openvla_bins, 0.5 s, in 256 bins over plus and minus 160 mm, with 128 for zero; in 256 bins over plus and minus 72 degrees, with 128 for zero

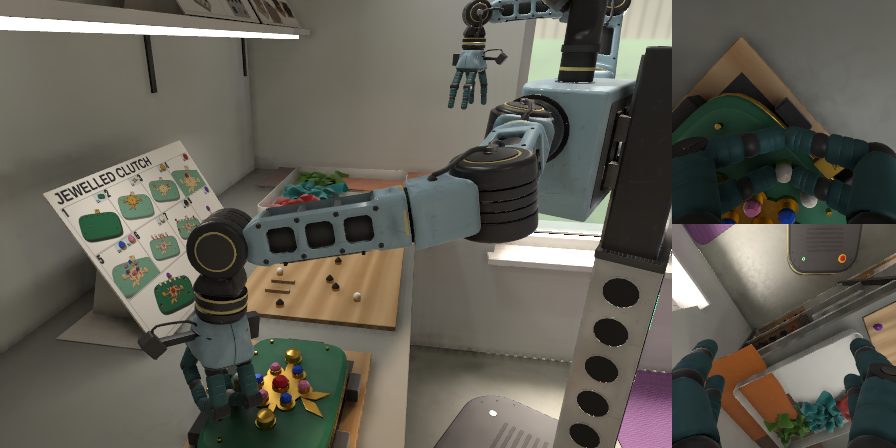R 361 -335 1272, 0 93 36, -62 28 -73, 112, tips 19 -66 131, 19 66 131, -19 66 131, -19 -66 131. L -149 231 580, -11 95 28, -60 -29 75, 0, tips 19 6 108, 19 -6 108, -19 -13 109, -19 13 109. Base. Camera 476, 0 -93 -36

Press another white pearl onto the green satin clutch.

128 128 128 128 128 128 255 128 128 128 128 128 128 128 128 128 128 128 128 128 126 128 128 128 128 0 128 128 128 128 127 128 128 128 128 128 128 129 128 128 128
